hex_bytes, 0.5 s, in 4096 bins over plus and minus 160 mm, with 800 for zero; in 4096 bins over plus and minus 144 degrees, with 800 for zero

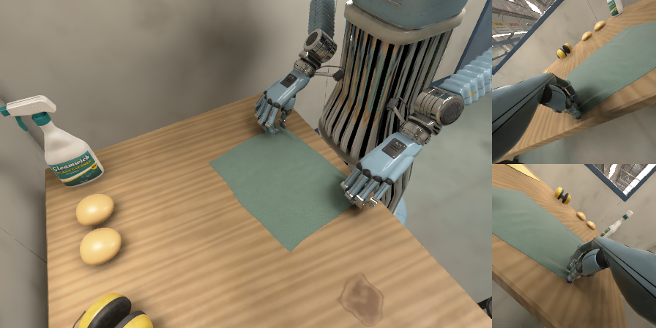R 41 629 702, 0 100 -3, -82 -2 -57, 13, tips 16 74 127, 25 104 127, 6 103 127, -11 104 122, -28 107 106. L 219 629 454, -4 100 1, 82 3 57, 13, tips 16 -74 127, 25 -104 127, 6 -104 127, -11 -105 123, -28 -107 106. Camera 644, -7 75 66, 100 9 0

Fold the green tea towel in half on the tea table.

8017FF800800800800EAE7FF7C68178017A37FE8007A07FE80079E8017FE79C8007FD80A800800800800FFF8017C27FD80185E80680085E8058008628017FE864800
